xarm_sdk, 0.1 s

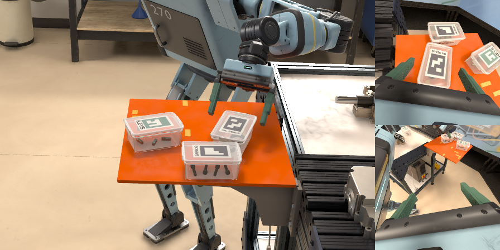R 341 -34 1204, 15 80 -58, 96 1 26, 110. L 526 634 1061, 67 30 -68, 42 -91 0, 110. Camera 1505 1403 1724, -63 -60 -49, -70 71 4
right.set_servo_cartesian([340.7, -33.6, 1204.3, 155.6, -50.2, 109.6])
right.set_gripper_position(850)
left.set_servo_cartesian([526.3, 633.9, 1060.5, 179.9, -47.1, 24.6])
left.set_gripper_position(850)

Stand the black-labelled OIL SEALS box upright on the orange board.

right.set_servo_cartesian([340.7, -33.6, 1204.4, 155.6, -50.2, 109.6])
left.set_servo_cartesian([539.2, 639.9, 1035.5, 179.7, -47.1, 25.3])
